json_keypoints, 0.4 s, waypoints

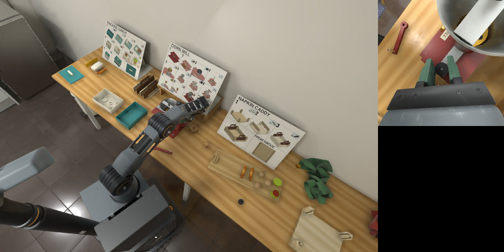R 227 -484 103, 33 60 -73, 88 -47 0, 29. Base. Camera -311 -67 1121, 39 -36 -85, -61 -79 5
{"arm": {"points": [187.7, -556.0, 190.7, 205.6, -472.2, 103.2, 248.3, -495.2, 103.4]}, "base": [0.0, 0.0, 0.000]}

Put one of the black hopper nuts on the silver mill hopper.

{"arm": {"points": [156.3, -527.5, 189.4, 210.5, -458.1, 102.1, 243.1, -511.4, 102.3]}, "base": [0.1, 0.0, 0.000]}
